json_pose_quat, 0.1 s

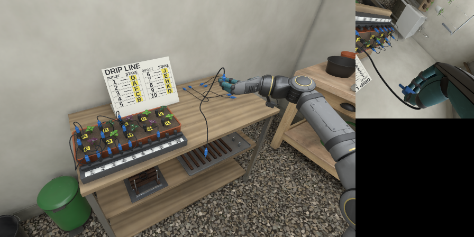R 613 -6 1247, 99 13 -7, -13 99 0, 8, tips 13 29 105, 17 50 105, 4 50 105. Base. Camera 154 366 1544, 71 -31 -63, -40 -92 0
{"arm": {"position": [0.613, -0.006, 1.247], "rotation": [0.680, -0.050, 0.730, 0.045], "gripper": 0.008, "thumb": [0.013, 0.029, 0.105], "index": [0.017, 0.050, 0.105], "middle": [0.004, 0.050, 0.105]}, "base": [0.000, 0.000, 0.000]}

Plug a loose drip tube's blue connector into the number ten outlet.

{"arm": {"position": [0.615, -0.006, 1.246], "rotation": [0.680, -0.050, 0.730, 0.046], "gripper": 0.000, "thumb": [0.014, 0.046, 0.099], "index": [0.017, 0.038, 0.101], "middle": [0.004, 0.044, 0.102]}, "base": [0.001, 0.000, 0.000]}
